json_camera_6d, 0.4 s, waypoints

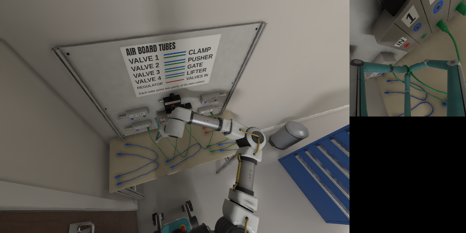R -102 90 845, -36 11 93, 50 86 9, 9, tips 0 -9 166, 12 5 167, -11 5 167. Base. Head -16 53. Camera 866, 0 -59 -80
{"arm": {"position": [-0.102, 0.090, 0.845], "rotation": [0.787, -0.498, 0.363, 0.504, 0.860, 0.087], "gripper": 0.009, "thumb": [0.000, -0.009, 0.166], "index": [0.012, 0.005, 0.167], "middle": [-0.011, 0.005, 0.167]}, "base": [0.000, 0.000, 0.000], "head": [-0.287, 0.930]}

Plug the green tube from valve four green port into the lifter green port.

{"arm": {"position": [-0.156, 0.062, 0.736], "rotation": [0.944, -0.268, 0.195, 0.225, 0.950, 0.216], "gripper": 0.000, "thumb": [0.000, -0.009, 0.167], "index": [-0.001, 0.003, 0.160], "middle": [0.001, 0.004, 0.161]}, "base": [0.000, 0.000, 0.000], "head": [-0.288, 0.931]}
